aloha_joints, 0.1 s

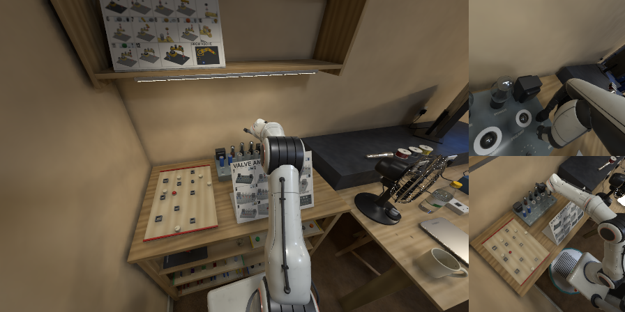R joints 17 40 73 -51 53 52, 762 -298 911, -1 0 -100, 47 -88 0, 17, tips 21 40 177, 21 95 179, 9 62 105, -14 57 94, -30 55 85. Torso joints 465. Base. Camera 26 132 1545, 77 -21 -61, -27 -96 0
[0.295, 0.700, 1.277, -0.894, 0.932, 0.916, 0.13, 0.021, 0.040, 0.177, 0.021, 0.095, 0.179, 0.009, 0.062, 0.105, -0.014, 0.057, 0.094, -0.030, 0.055, 0.085, 0.465, 0.000, 0.000, 0.000]

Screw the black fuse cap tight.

[0.270, 0.740, 1.212, -0.965, 1.074, 1.018, 0.10, 0.022, 0.040, 0.177, 0.022, 0.088, 0.177, 0.008, 0.062, 0.105, -0.014, 0.057, 0.094, -0.030, 0.056, 0.084, 0.465, 0.000, 0.000, 0.000]
